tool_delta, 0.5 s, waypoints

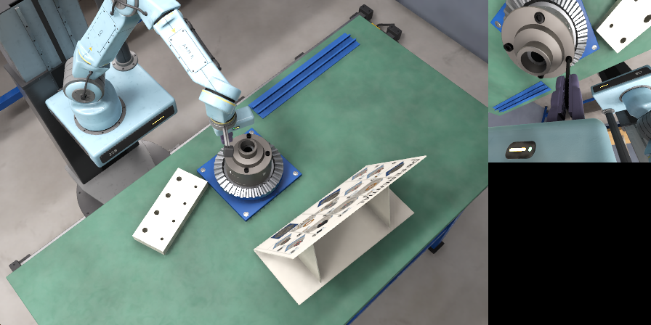R -98 1261 787, 0 100 -1, -93 0 -37, 5. Base. Camera 1453, -3 87 49, 100 4 0

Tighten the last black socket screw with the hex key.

R502499501501499388495
